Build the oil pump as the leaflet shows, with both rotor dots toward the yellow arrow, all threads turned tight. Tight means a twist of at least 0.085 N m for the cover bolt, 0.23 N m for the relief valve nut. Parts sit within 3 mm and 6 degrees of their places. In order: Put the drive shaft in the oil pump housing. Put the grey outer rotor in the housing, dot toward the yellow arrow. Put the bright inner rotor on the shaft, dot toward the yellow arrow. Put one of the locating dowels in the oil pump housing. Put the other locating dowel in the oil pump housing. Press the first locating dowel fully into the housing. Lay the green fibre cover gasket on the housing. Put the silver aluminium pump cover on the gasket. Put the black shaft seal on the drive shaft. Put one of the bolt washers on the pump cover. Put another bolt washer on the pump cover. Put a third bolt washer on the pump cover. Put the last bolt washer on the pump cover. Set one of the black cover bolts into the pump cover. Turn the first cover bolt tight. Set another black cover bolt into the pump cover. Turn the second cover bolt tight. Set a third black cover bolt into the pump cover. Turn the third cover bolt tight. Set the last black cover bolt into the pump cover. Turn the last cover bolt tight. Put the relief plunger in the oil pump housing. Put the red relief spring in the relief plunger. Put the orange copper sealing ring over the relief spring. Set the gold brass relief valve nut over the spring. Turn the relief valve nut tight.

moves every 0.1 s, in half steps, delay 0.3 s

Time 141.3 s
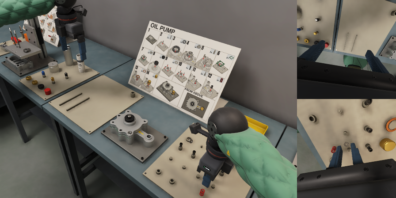C538 R546648348499600500563500577024e578594224 L429606458499600499576500435110e308585446

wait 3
R498496499
R498496501
hold
hold
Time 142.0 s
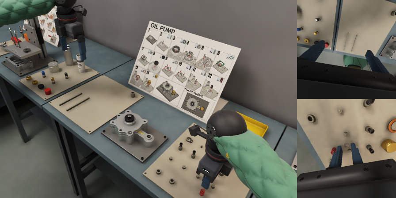C538 R546648348499600501563500577024e578594224 L428606458499600499576500435110e308585446

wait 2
R499500498501500498500
R501502498501500498503
R501504498
R501504498500500500497
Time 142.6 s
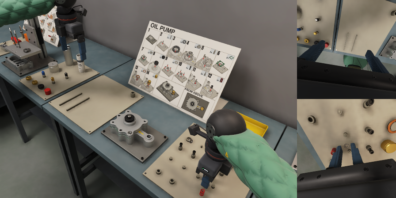C538 R546648348499600501563500577024e578594225 L428606458499600499576500435110e308585446

R499504498
R499504498
R500504500501500498497
R500506500
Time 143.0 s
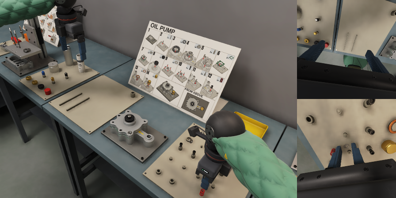C538 R546649348500600501563500577024e578595225 L428606458499600499576500435110e308585446

R499506498500500500500
R499504498
hold
R499498498
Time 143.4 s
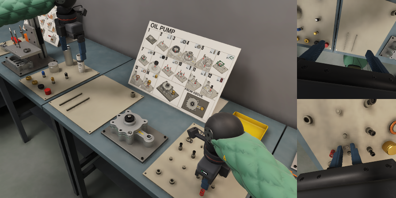C538 R546651348500600501563499577021e578595225 L428606458499600499576500435110e308585446

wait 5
R500498500
hold
R501498498500500500497
R501498498500500500496
R501498498500500500508
hold
hold
hold
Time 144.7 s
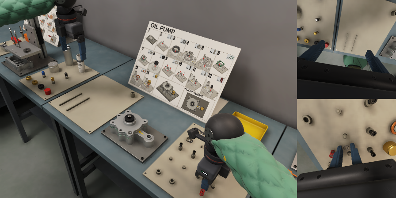C538 R546651348500600500563500577021e578595225 L428606458499600499576500435110e308585446

R499498498500500500497
hold
hold
R498498499500500500497
hold
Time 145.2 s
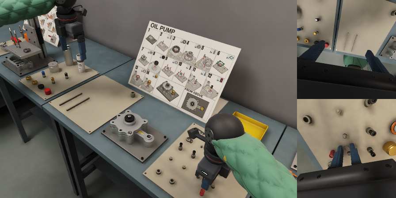C538 R546651348500600500563500577019e578595225 L428606458499600499576500435110e308585446

R501498498501500498497
R501498498
hold
R499500498500500500496
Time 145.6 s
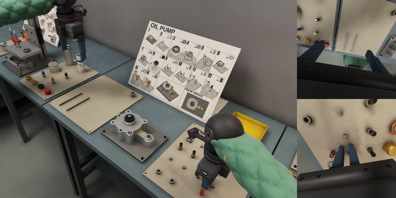C538 R546651348500600500563500577013e578595225 L428606458499600499576500435110e308585446

R499500498500500500508
hold
R499498498
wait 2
R501496498
R501494498
R500490500
R498484499
R499480498502500501500
